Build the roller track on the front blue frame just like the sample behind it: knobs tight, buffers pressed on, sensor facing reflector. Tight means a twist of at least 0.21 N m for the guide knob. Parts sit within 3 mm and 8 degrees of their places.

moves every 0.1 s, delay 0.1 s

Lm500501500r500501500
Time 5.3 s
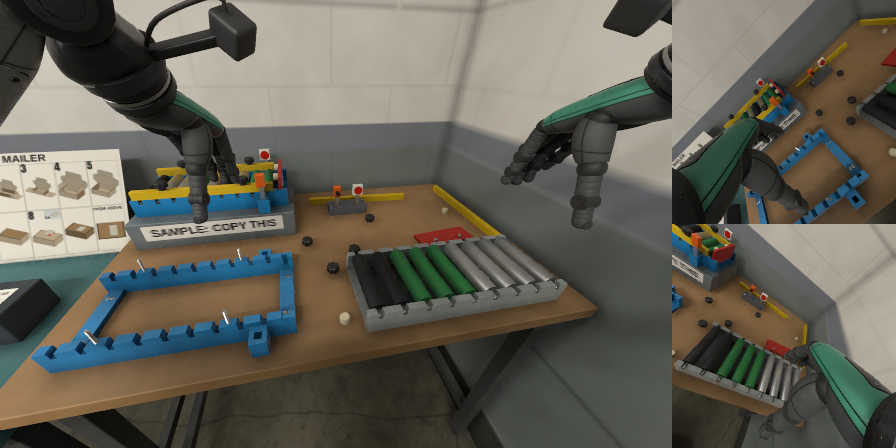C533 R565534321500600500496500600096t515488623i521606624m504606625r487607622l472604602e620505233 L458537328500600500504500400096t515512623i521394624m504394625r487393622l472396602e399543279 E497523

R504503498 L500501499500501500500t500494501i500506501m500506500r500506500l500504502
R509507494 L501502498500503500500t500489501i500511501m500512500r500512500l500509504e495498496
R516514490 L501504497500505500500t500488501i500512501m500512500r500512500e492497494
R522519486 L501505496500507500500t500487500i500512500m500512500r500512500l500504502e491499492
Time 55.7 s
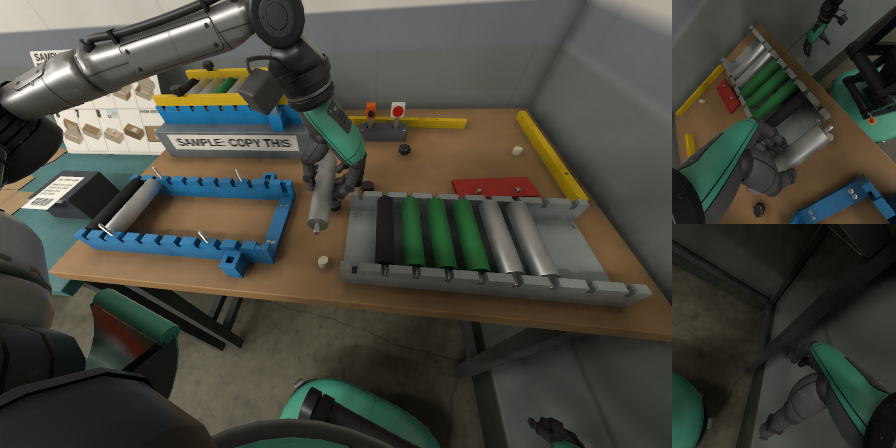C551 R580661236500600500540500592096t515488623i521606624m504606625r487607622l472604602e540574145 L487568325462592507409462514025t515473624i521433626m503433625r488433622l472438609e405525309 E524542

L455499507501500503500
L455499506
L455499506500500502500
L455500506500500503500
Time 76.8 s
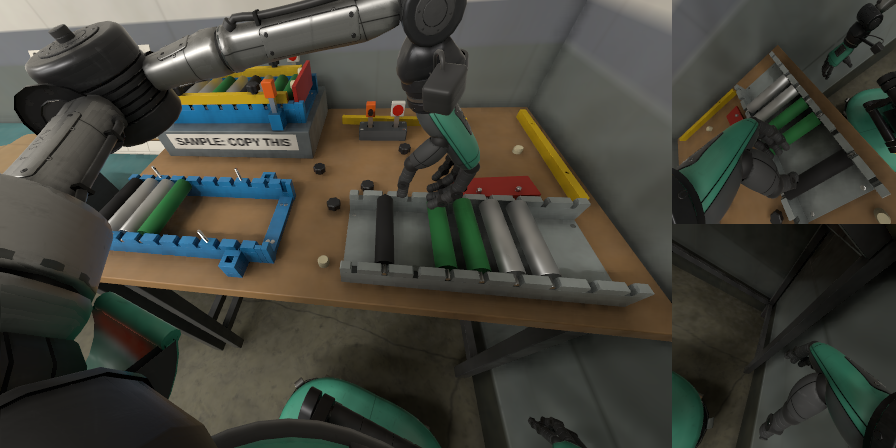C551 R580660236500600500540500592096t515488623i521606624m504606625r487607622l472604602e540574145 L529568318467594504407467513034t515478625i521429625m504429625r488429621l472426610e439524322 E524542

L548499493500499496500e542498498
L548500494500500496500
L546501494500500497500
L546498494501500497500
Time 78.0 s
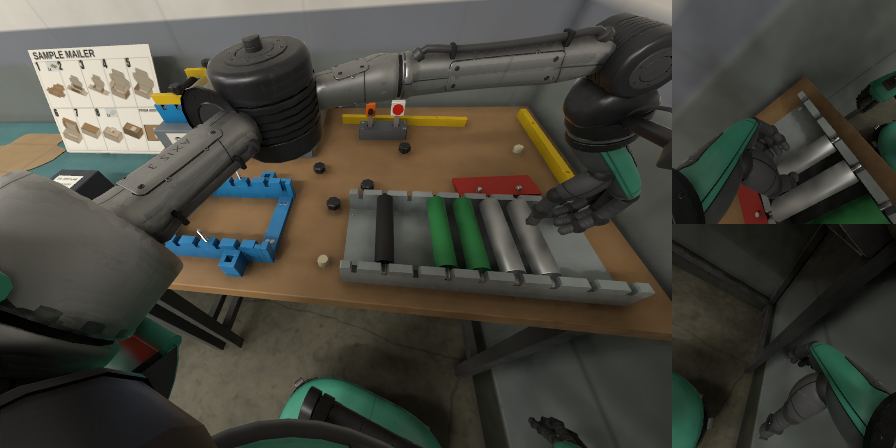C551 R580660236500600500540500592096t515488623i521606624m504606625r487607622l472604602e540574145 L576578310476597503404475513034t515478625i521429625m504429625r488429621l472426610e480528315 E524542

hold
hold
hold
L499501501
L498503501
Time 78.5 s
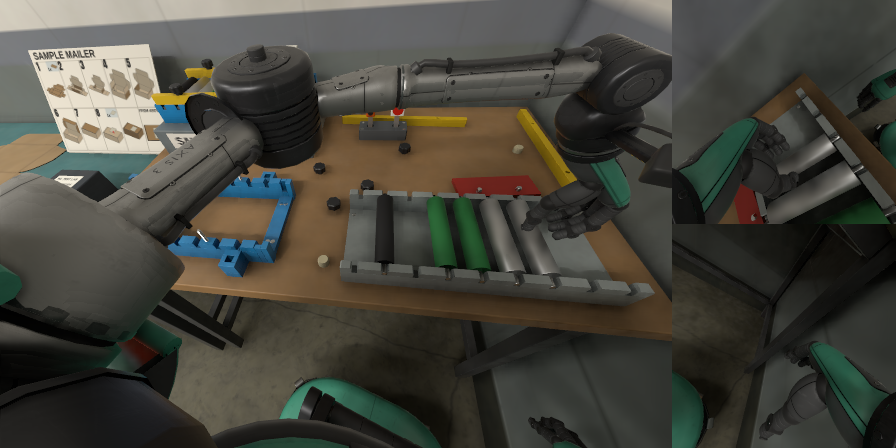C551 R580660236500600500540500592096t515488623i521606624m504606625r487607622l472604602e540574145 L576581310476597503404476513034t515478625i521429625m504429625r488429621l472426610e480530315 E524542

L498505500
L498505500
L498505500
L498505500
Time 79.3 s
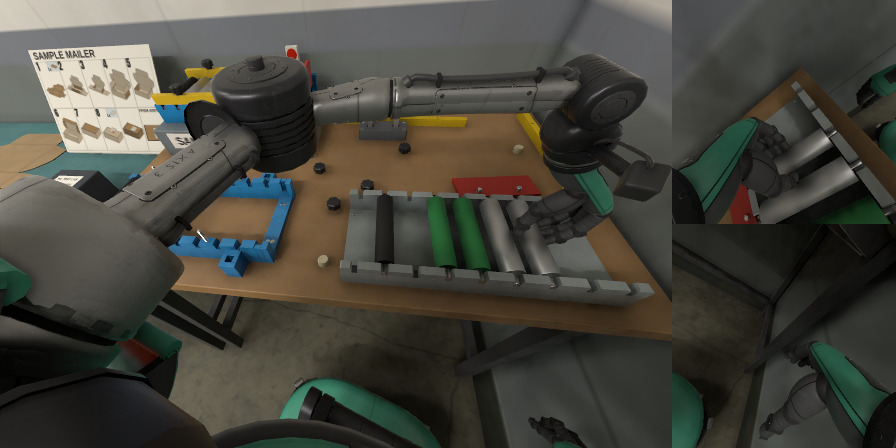C551 R580660236500600500540500592096t515488623i521606624m504606625r487607622l472604602e540574145 L574586310476597503404476513034t515478625i521429625m504429625r488429621l472426610e479532316 E524542

L499504500
L499502500m500500501
hold
Lt499501500
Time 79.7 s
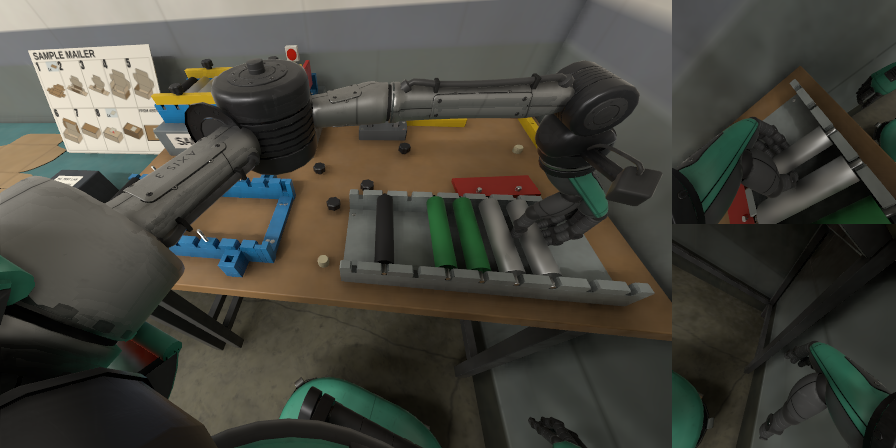C551 R580660236500600500540500592096t515488623i521606624m504606625r487607622l472604602e540574145 L574587311476597504404476513034t515477625i521429625m504428625r488429621l472426610e479533316 E524542

hold
Lt499495500i500505500m500506500r500504500l500504500
Lt500495500
Lt500495500i501500500m500501499r500499500l500504500
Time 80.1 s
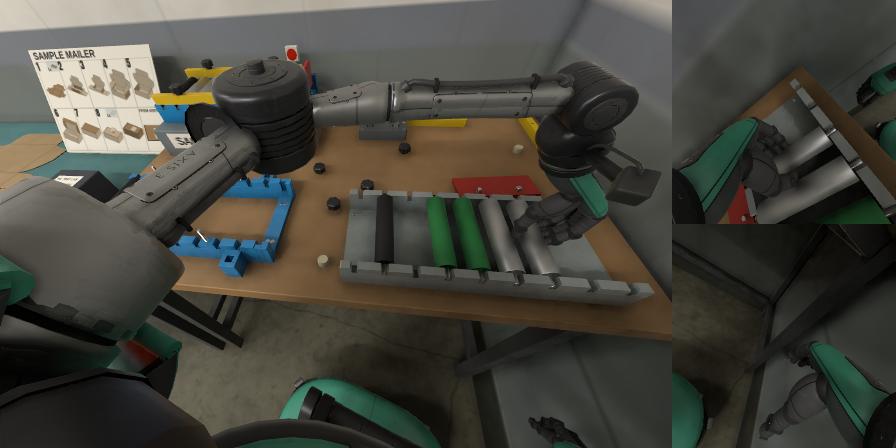C551 R580660236500600500540500592096t515488623i521606624m504606625r487607622l472604602e540574145 L574587311476597503404476513030t515475625i521430626m504430626r487430621l472428610e478533316 E524542

Lt501495498i500504499m500503498r500501500l500507500
Lt502482495i500510498m500507498r500502500
Lt503472490i499517496m500511497r500503499
Lt503469488i499519494m500512496r500505499
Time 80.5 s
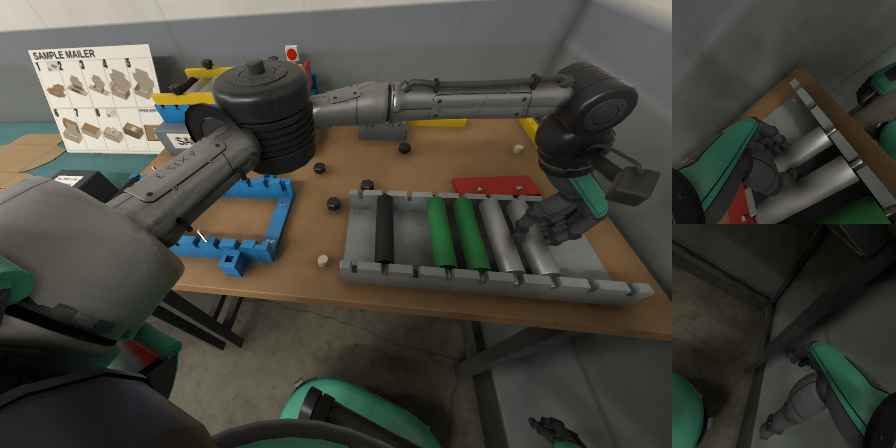C551 R580660236500600500540500592096t515488623i521606624m504606625r487607622l472604602e540574145 L574587311476597503404476513027t515472624i521431626m504430626r487430622l472435610e479533316 E524542

Lm500512496
hold
hold
hold
L500491500
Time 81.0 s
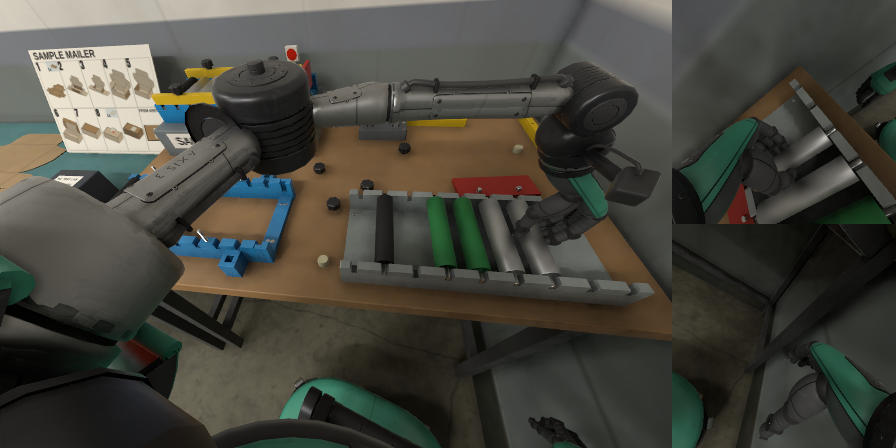C551 R580660236500600500540500592096t515488623i521606624m504606625r487607622l472604602e540574145 L574587311476597503404476513026t515472624i520431625m504431626r487430621l472435610e478533316 E524542

L500481500
L499470499e500483499
L498464499
L494465500
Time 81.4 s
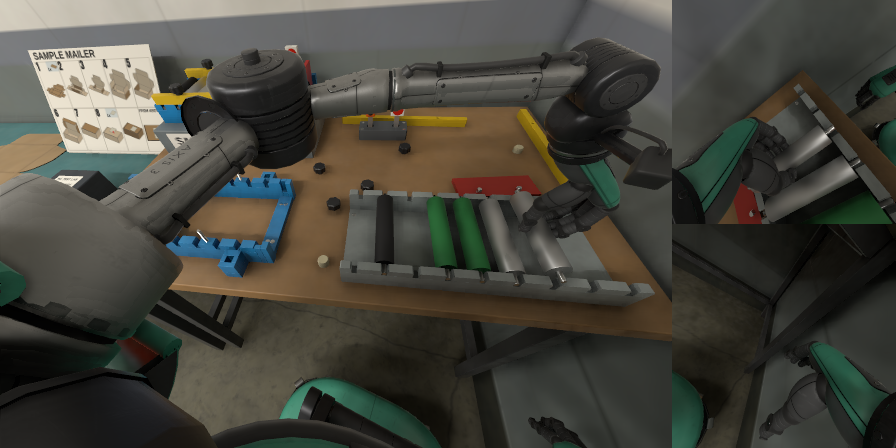C551 R580661236500600500540500592096t515488623i521606624m504606625r487607622l472604602e540574145 L574580311476597503404476513025t516472624i520431625m503431626r487431621l472435610e478529316 E524542

L486472503500500501500
L473481506500500502500
L461491507500500503500
L454496508501500503500e461496512
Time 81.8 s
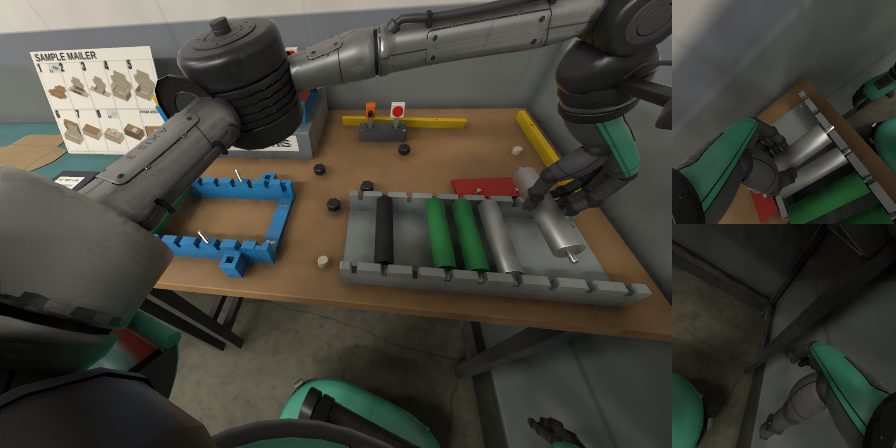C551 R580661236500600500540500592096t515488623i521606624m504606625r487607622l472604602e540574146 L567569312475597504404475513025t516472624i520431625m503432626r487432621l472435610e473525318 E524542

L453499508501501503500t501470488i500519494r501504499e459496510
L454500507500501503500e460499507
L455499507500500503500e460500504
L454498507500500504500e460500501
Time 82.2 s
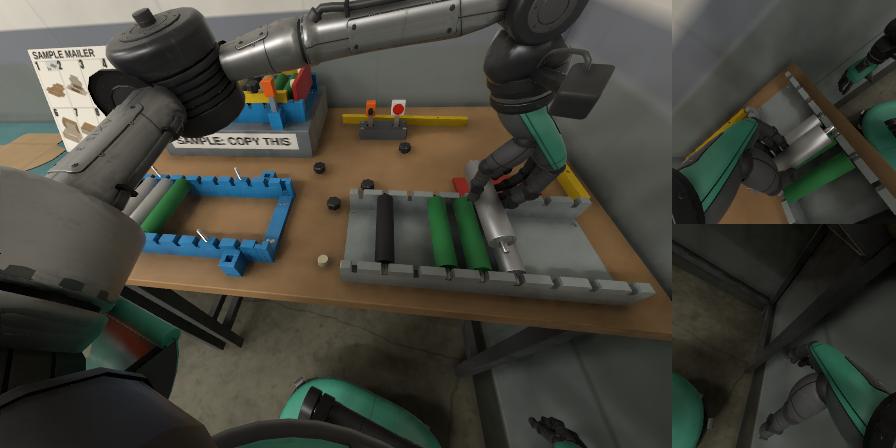C551 R580660236500600500540500592096t515488623i521606624m504606625r487607622l472604602e540573145 L547567315471596505405471513025t516472624i520431625m503432626r488432621l472435610e455523322 E524542

L453498506500501504500e460501499
L453499507500501503500e460501497
L454502507500500503500e461503495
L455500508500500503500t500469488e462502493
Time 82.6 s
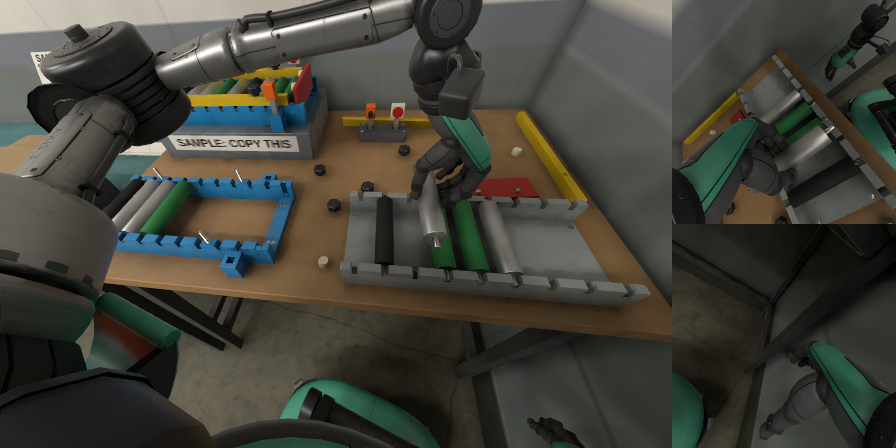C551 R580661236500600500540500592096t515488623i521606624m504606625r487607622l472604602e540574146 L527568319468594506407467513025t516472624i521431625m503432626r488432621l472435610e437524322 E524542

L456498507500501504500e464501491
L456499507500501504500e465503489
L456498508501500503500e464502486
L455499508500500503500e465503484
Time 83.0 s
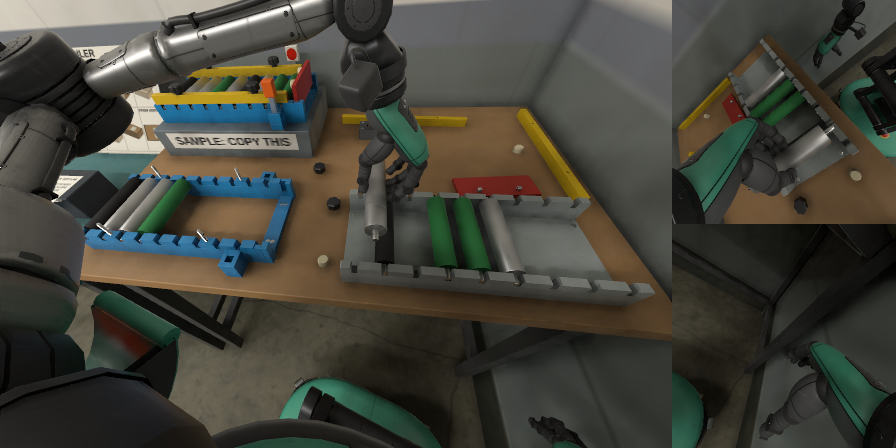C551 R580660236500600500540500592096t515488623i521606624m504606625r487607622l472604602e540574145 L507567322464593507408463513025t515472624i521431625m503432626r488432621l472435610e421524318 E524542

L456498509500501503500e467502482
L457499508500501504500
L457500506500500504500
L457500506501500503500
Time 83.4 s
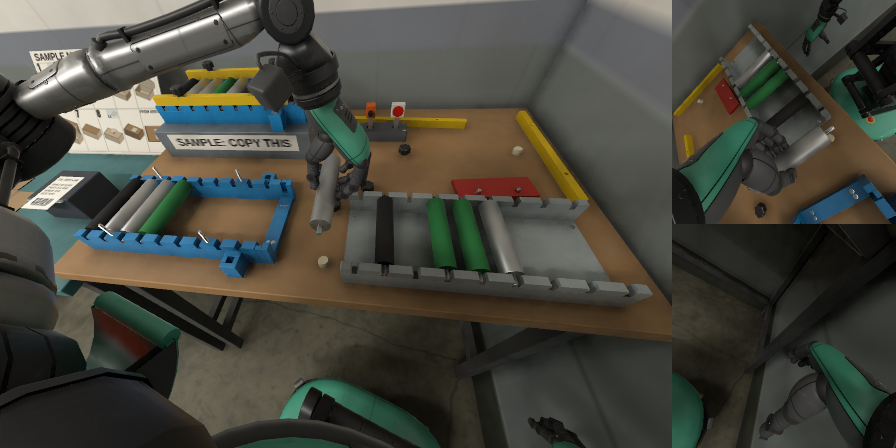C551 R580661236500600500540500592096t515488623i521606624m504606625r487607622l472604602e540574146 L488567325460591508410459514025t515472624i521431625m503432626r488432621l472435610e406526310 E524542

L456499507501501503500
L455499507500501503500
L455499507500500503500t499470487m501511496
L455499507500500503500
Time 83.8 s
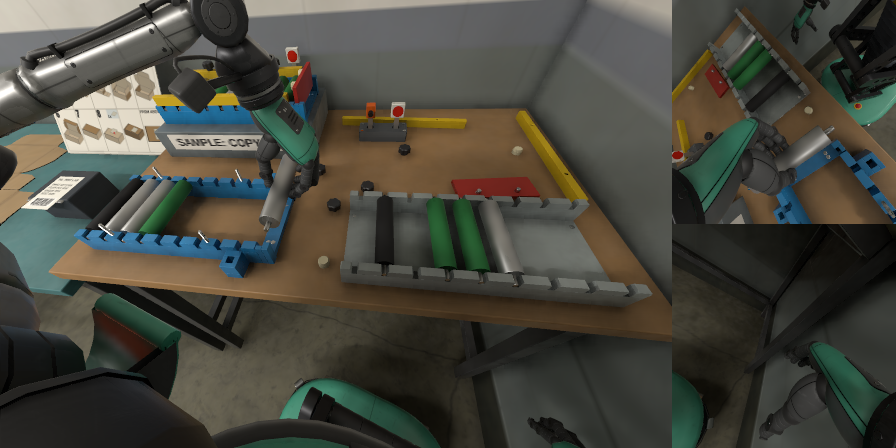C551 R580661236500600500540500592096t515488623i521606624m504606625r487607622l472604602e540574146 L469567328457590509411456514025t515472624i521431625m503432626r488432621l472435610e393529299 E524542

L456499507501500503500
L457499507501500504500
L457499508
L456499508500500503500
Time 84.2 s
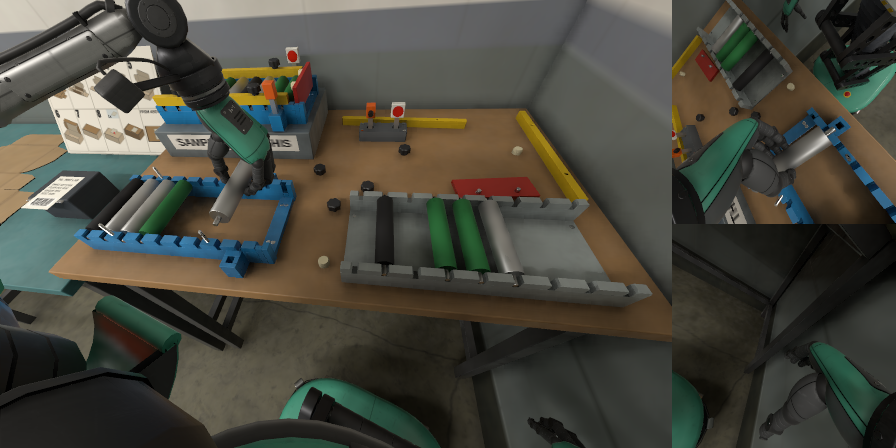C551 R580661236500600500540500592096t515488623i521606624m504606625r487607622l472604602e540574146 L449567332453588510413452514026t514472624i521432625m504432626r488431621l472435610e384530288 E524542

L455499507500501504500
L454498507501501504500e490505479
L455498508501500503500e491506480
L458502507500500503500t501470488e493505482
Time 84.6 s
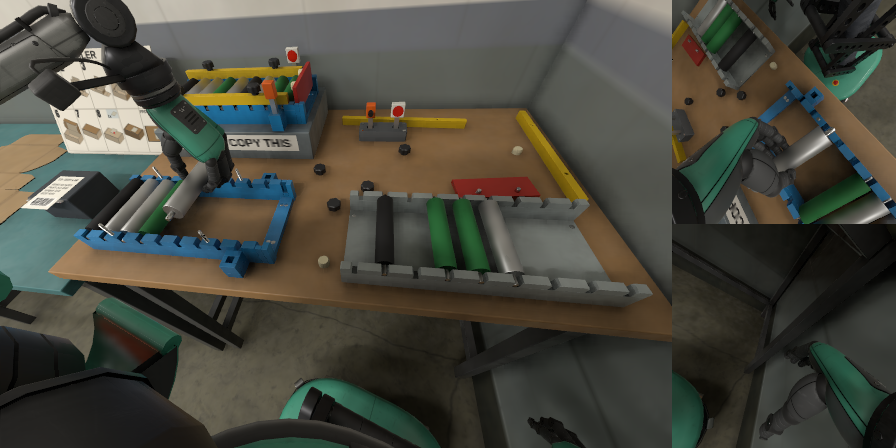C551 R580661236500600500540500592096t515488623i521606624m504606625r487607622l472604602e540574145 L429567335449585511416448514026t514472624i521432625m504431626r488431621l472435610e379531277 E524542

L463508506500500503500e494502484
L476516503e496502488
L490519501
L498519500
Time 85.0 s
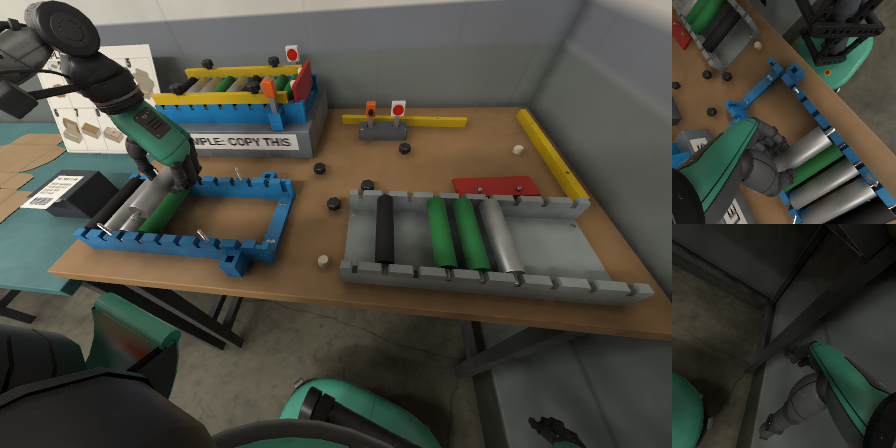C551 R580660236500600500540500592096t515488623i521606624m504606625r487607622l472604602e540574145 L413570337447584511417445514026t514472624i521432625m504432626r488431621l472435610e377532270 E524542

L500515500
L500509500
L500502500501501500500
hold
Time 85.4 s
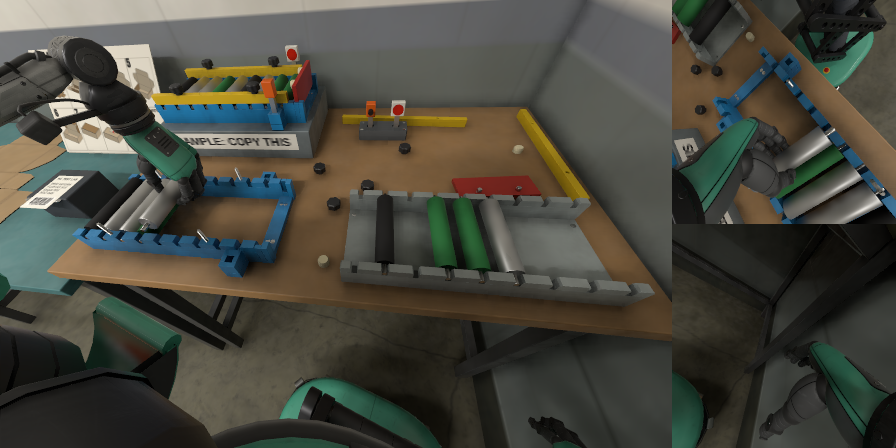C551 R580660236500600500540500592096t515488623i521606624m504606625r487607622l472604602e540574145 L412577338446584511418445514026t514472624i521432625m504432626r488431621l472435610e376532269 E524542

Lt502470489
hold
L501501500
L501502500500499500500
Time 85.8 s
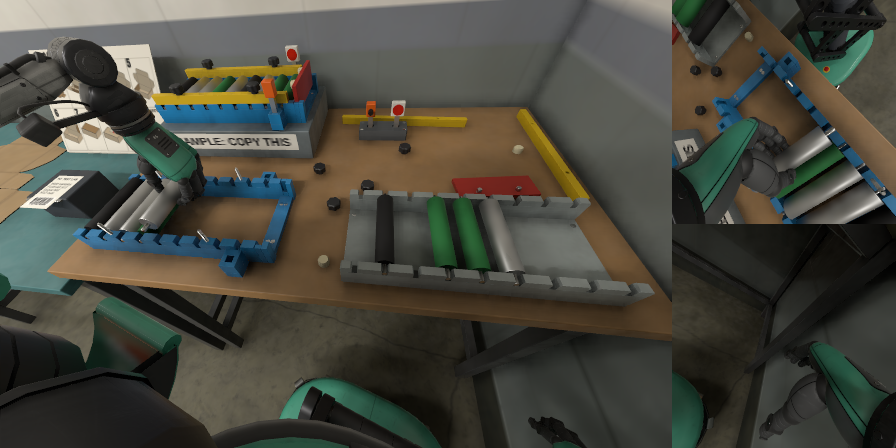C551 R580660236500600500540500592096t515488623i521606624m504606625r487607622l472604602e540574145 L412577338446583512418445514026t514472624i521432625m504432626r488431621l472435610e376532269 E524542

L502503500
L502503501499499500500
L501503501
L501503501
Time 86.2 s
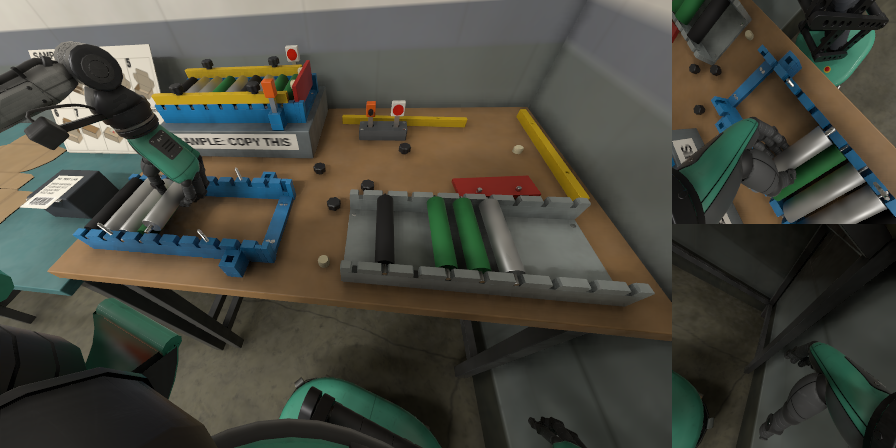C551 R580660236500600500540500592096t515488623i521606624m504606625r487607622l472604602e540574145 L413579338446584511418445513026t514472624i521432625m504432626r488431621l472435610e376532269 E524542

L501503500
L500504500
L500504500
L500504500
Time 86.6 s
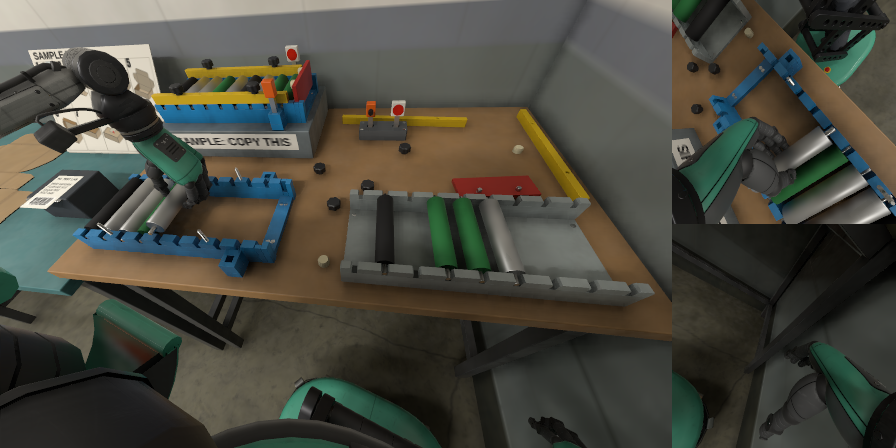C551 R580660236500600500540500592096t515488623i521606624m504606625r487607622l472604602e540574145 L413581338446584510418445513026t514472624i521432625m504432626r488431621l472435610e376532270 E524542

L500504500
L500504500
L501504501
L501504501
